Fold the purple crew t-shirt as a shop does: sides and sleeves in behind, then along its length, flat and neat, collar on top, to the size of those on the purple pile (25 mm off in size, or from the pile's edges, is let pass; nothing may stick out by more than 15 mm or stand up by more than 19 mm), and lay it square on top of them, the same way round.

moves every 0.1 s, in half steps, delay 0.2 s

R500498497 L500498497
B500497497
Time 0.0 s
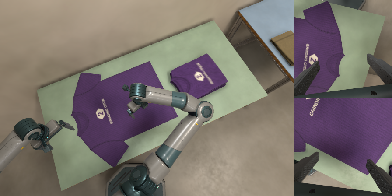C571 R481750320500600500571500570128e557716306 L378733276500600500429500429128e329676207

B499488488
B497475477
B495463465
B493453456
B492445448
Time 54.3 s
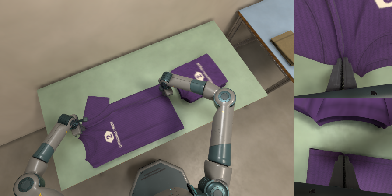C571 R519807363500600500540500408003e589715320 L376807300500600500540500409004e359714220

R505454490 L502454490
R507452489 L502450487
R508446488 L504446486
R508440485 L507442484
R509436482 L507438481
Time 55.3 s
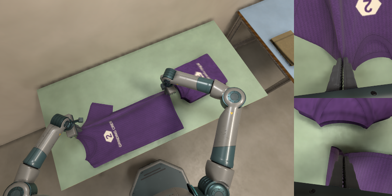C571 R522787359500600501540501408003e595705317 L378787295500600501540501409004e357705213

R519424458 L518426456
R521426453 L521428453
R521428451 L521428451
R524430448 L521428448
R526430444 L523430444
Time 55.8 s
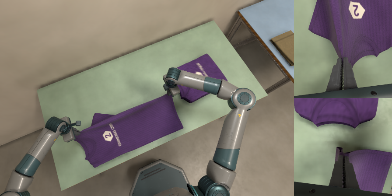C571 R525773351500600501540501408003e601698313 L381773288500600501540501409004e356697207

R526432441 L528432440
R528434437 L528436437
R529438436e532472476 L528440434e496474459
R531444434 L528446434e496476459
R531452434 L528452434e496478459
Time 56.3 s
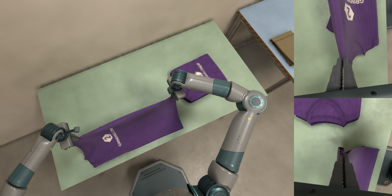C571 R529760341500600501540501408003e608693309 L386760277500600501540501408004e354692198

R529458433 L529458433
R528464434 L528462434
R526468435 L528466434
R528470437 L528470437
R528472440 L526474438
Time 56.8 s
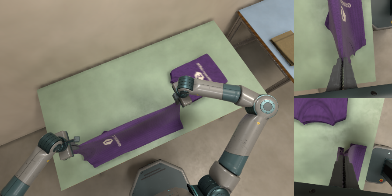C571 R535751328500600501540501408003e616689303 L391751265500600501540501409004e353688189

R526476441 L526478441
R526480444 L524480442
R524482448e523492481 L523482446e498492470
R522484452 L521484451
R519486455 L519488455
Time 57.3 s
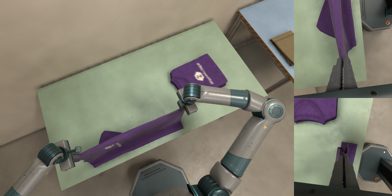C571 R540747317500600501540501408003e622688299 L396747253500600501540501408004e352688182

R517490459 L516490460
R517492464 L514492464
R514494470 L512494471
R512496477 L512494477
R507496484 L507496484
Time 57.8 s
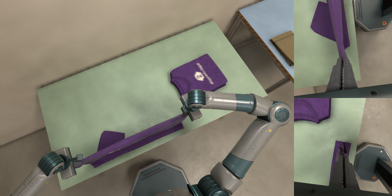C571 R543745309500600501540501408003e626687296 L399745246500600500540500409004e352687176

hold
hold
hold
hold
hold
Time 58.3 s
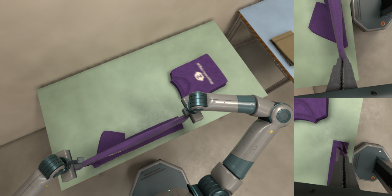C571 R544744307500600500540500408003e627688295 L400744243500600500540500408004e351687175

hold
hold
hold
hold
hold
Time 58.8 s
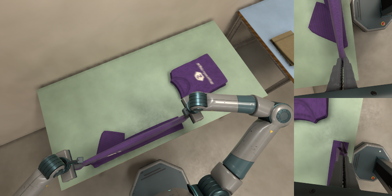C571 R544744307500600500540500408003e628688295 L400744243500600500540500408004e351687175

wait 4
R500508500 L500508500
R500518503 L500518503
R498528504 L498530504
R498534507 L498534507
R497536508 L497536508
R496538511500500500500 L495536510
R495538515e491510511 L492536515
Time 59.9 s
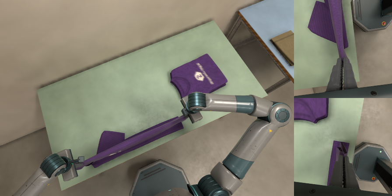C571 R544747308500600500540500408003e627689295 L400747244500600500540500409004e351689175

R493538519 L491538521
R489538528 L488538526e498510520
R488538532 L486538530e500506521
R484540537 L484538537
R483540541 L483538541
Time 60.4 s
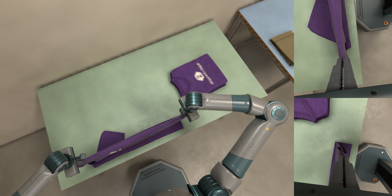C571 R543755311500600500540500408003e626692297 L398756248500600500540500408004e350692178

R481540542 L479540544
R481542545 L478542545
R479544544500500500500 L479544544500500500500
R481546542 L481548542
R483550541497500500500 L483550541497500500500
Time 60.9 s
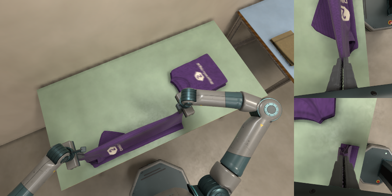C571 R539764319501600500540499408003e622694301 L395764256500600500540500409004e350694183

R483552541497500500500 L483552541
R483554541496500498500e464516525 L483554541496500498500
R483554541 L483554541e505516540
R483552541497500497500 L480554541496500498500
R483552541497500497500 L481550542
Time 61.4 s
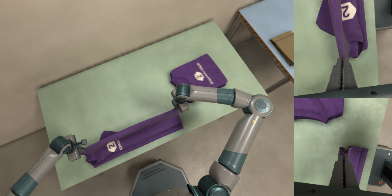C571 R535774328501600497540497409003e616698306 L391774264501600498540498409004e351698191

R482550544496500498500 L481548542496500498500
R482548544 L481546545
R481546545496500498500 L481546545497500500500
R481544545 L481544545497500500500
R481542545496500498500 L479542544497500500500
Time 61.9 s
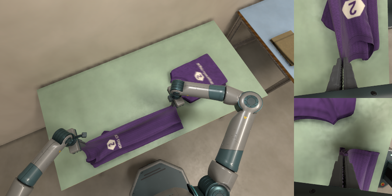C571 R532784336503600494540494409003e609702311 L387784273502600495540494409004e352701199

R481540545 L479540544496500498500
R481538545 L479538544
R481536542499500498500 L481536545
R481534542497500497500 L482534544499500498500
R483532541 L483534541497500500500
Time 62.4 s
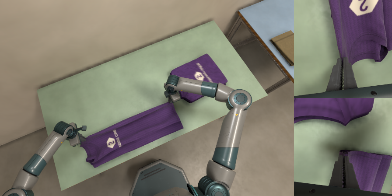C571 R528792345504600492540491409003e601707315 L383792282504600492540491409004e355706208

R481532540e449518517 L481530540497500500500e522518550
R483530538497500500500e450518516 L483530538497500500500e522516547
R484526537 L484524537
R486524536497500500500 L485522534499500498500
R486522533499500498500 L486522533497500500500
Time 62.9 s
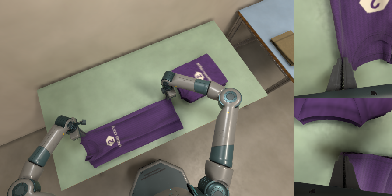C571 R524799353505599490540489409003e592710318 L380799289505599490540489409004e358710216

R486520530499500498500 L486520530
R488518529 L488518529497500500500
R490514525499500498500 L488514523
R493508516 L491510518
R497504508 L495504510
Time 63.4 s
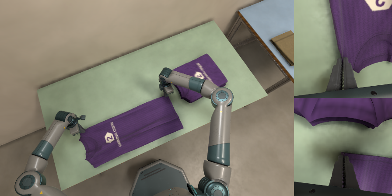C571 R521803360506599488540486409003e584714320 L377803296505599488540487409004e361713223

hold
hold
hold
hold
R500498503 L498498501
R498498504 L498498504
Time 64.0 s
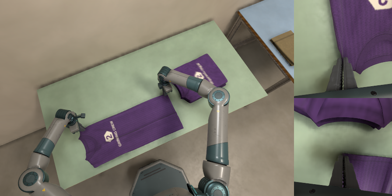C571 R520805362506599487540486409003e582715321 L376805299505599487540486410004e363714226

R497498508499500498500 L497498508499500498500
R496498511 L496498511496502498500
R495498512496500498500 L495498512
R495498512 L495498512496500498500
R493498511 L493498511497500500500
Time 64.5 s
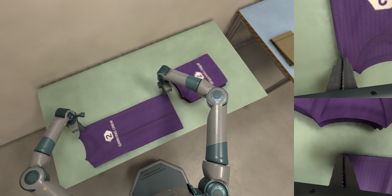C571 R519805364507599486540485409003e580715321 L375805301506599486540485410004e364715227

R495498510499500498500 L495496510
R498498507
hold
hold
L500498497500500500500
